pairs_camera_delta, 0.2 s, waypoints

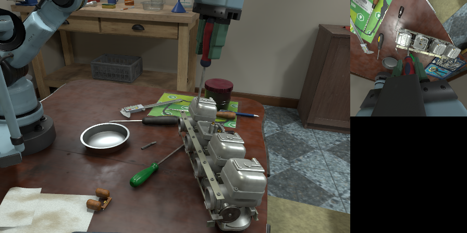R 73 -145 584, -15 90 41, 59 41 -69, 31. Camera 424, 3 -88 -48

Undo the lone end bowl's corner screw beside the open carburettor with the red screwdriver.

position x=-1 y=-1 z=+0 rotation rx=-4.2 ry=+27.1 rz=+12.7 grip=-10
